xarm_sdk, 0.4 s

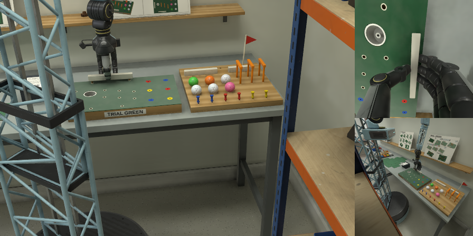R 456 178 54, 0 0 -100, 78 63 -1, 12, tips 0 -18 175, 30 17 178, 0 18 177, -30 18 178. Base. Camera -861 -1033 832, 73 48 -50, 53 -85 -3
arm.set_servo_cartesian([456.0, 178.0, 53.7, -179.6, 0.0, 129.0])
arm.set_gripper_position(69)
arm.move_thumb(0.0, -18.0, 175.0)
arm.move_index(30.3, 17.4, 177.9)
arm.move_middle(0.0, 17.6, 177.3)
arm.move_ring(-30.3, 17.6, 178.1)
base.move(0.0, 0.0, 0.0)

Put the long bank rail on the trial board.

arm.set_servo_cartesian([455.2, 177.8, 43.5, -179.5, 0.0, 129.0])
arm.set_gripper_position(3)
arm.move_thumb(0.0, 0.5, 166.8)
arm.move_index(30.3, 5.9, 174.1)
arm.move_middle(0.0, 8.4, 173.9)
arm.move_ring(-30.3, 5.5, 173.0)
base.move(-0.1, 0.0, 0.0)
